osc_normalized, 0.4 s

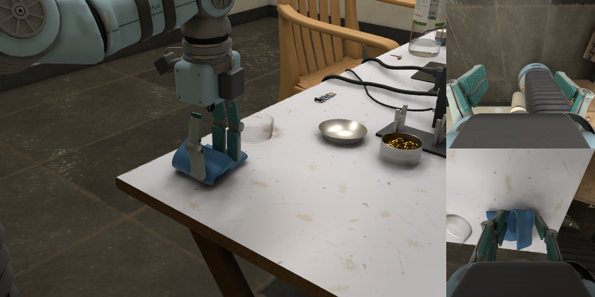R 393 -390 34, 4 -2 -100, -99 -12 -3, 56. L 552 212 250, 0 0 -100, 0 -100 0, 120. Camera -106 -857 395, 66 59 -45, 67 -74 0

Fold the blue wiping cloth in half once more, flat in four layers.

[-0.065, -0.006, 0.042, 0.008, -0.139, 0.010, 0.43, 0.000, 0.000, 0.000, 0.000, 0.000, 0.000, -1.00]
